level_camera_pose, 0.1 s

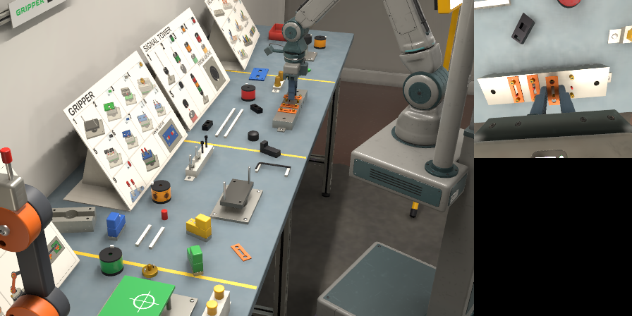R 183 845 1870, 0 100 0, 28 0 96, 21. Base. Camera 899, 0 50 86, 100 0 0
R546711718500600500528500596021 B500500500

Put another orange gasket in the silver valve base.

R546712718500600500528500596000
